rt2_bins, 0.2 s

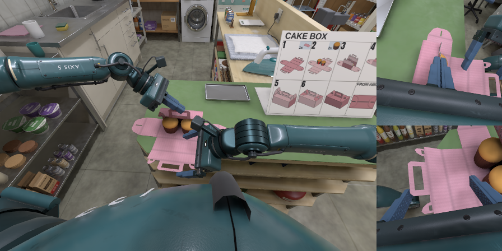R 329 72 928, 8 70 -71, 98 7 17, 110. L 458 113 987, 6 -77 -64, -100 -7 0, 0. Base. Head 12 49. Camera 105 15 1328, 64 13 -76, 20 -98 0

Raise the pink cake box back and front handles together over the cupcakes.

0 132 128 137 128 128 128 1 128 128 128 128 128 128 255 128 128 128 128 128
